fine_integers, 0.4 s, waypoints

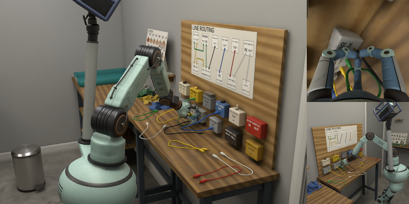R 564 361 46, 76 3 -65, -65 -2 -76, 9, tips 0 -11 132, 12 6 134, -12 7 134. Base. Camera -280 -1251 714, 32 90 -29, 94 -35 -2
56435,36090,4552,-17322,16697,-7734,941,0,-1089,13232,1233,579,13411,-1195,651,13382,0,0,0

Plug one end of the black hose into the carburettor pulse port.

56652,36156,4553,-17210,16726,-7846,0,0,-1098,13229,427,473,12893,-499,342,12981,0,0,0
